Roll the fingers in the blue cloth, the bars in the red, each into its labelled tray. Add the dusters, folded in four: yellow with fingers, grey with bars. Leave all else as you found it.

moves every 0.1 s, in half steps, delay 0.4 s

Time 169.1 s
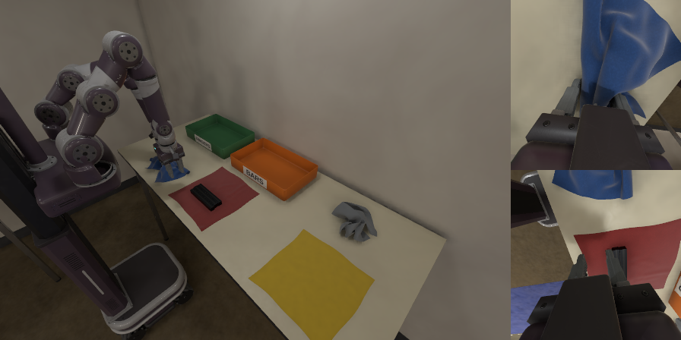C539 R411666452499600501572500569038e402540443 L384690503500600500428500431066e364566496

R496500501500500500503 L498466499501500498506
R493500504 L496458501
R485500510500500500494 L489456503500500500491
R477500517 L479458507
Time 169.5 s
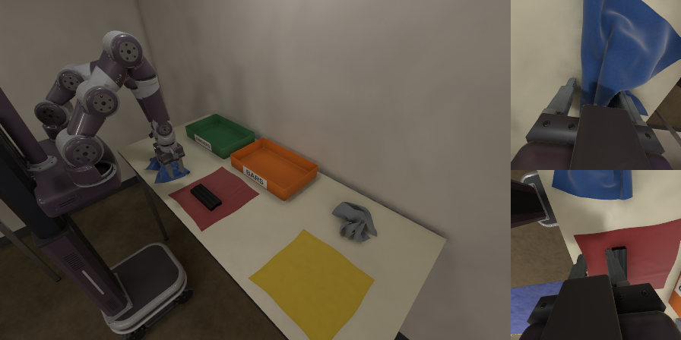C539 R411666452499600501572500569038e402539443 L384688503500600500428499431074e364565496

R469502523 L466460512499500502490
R465504530 L450460516
R462504535500500500496 L441462519500500500490
R454504539 L437468520
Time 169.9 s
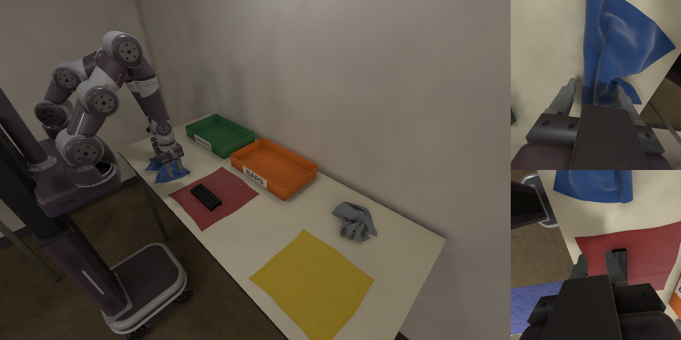C539 R409666454499600501572500569035e401540444 L382680503500600500428500431071e360558495

R449506542 L444474516500500500490
R448506546 L458482511
R460504539 L476488506501500502500
R480500521 L489494501
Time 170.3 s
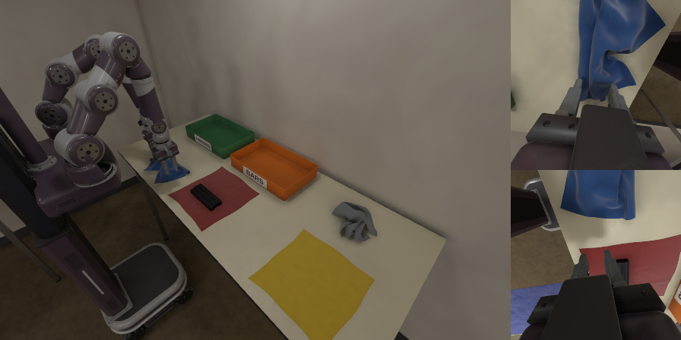C539 R400668461499600501572500569031e394541452 L371671507501600500428500431050e350548498

R496496507500500500503
hold
hold
R500496500500500500496
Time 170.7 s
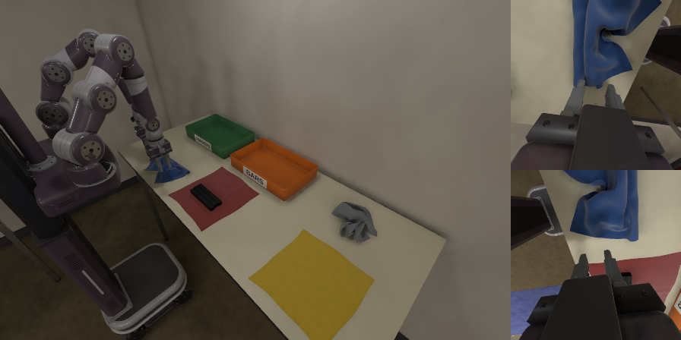C539 R392669468499600501572500569031e388543457 L365669509500600500428500431040e346545499

hold
hold
hold
hold
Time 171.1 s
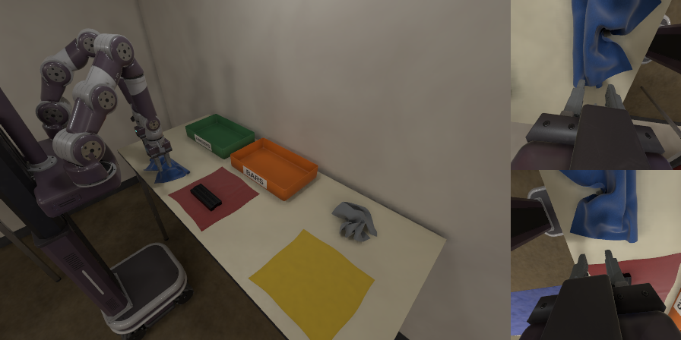C539 R392669468499600501572500569034e388543457 L365669509500600500428500431040e346545499

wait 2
R487506501 L490508483501500498503
R477514502499500498500 L482518466
R469520500501500496500 L477524456501500498496
R468524497 L477524454502500499500
R468528497502500499504 L478526453502500499494
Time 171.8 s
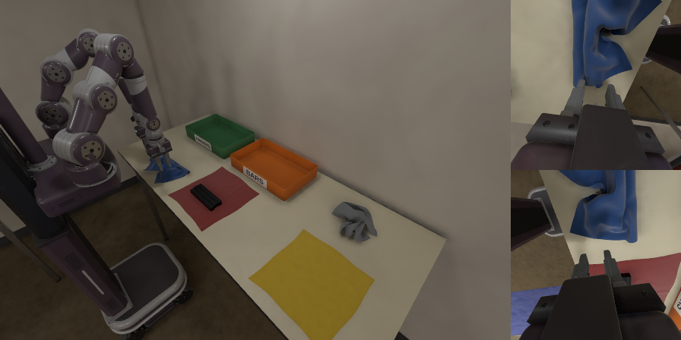C539 R392669468499600501572500569030e387543458 L365669509500600500428500431040e347545499

R469530498504498499500 L479528455502500499500
R472530497 L480530459505500497500
R476530496506500502500 L482532466
R480532490504500501500 L485532471
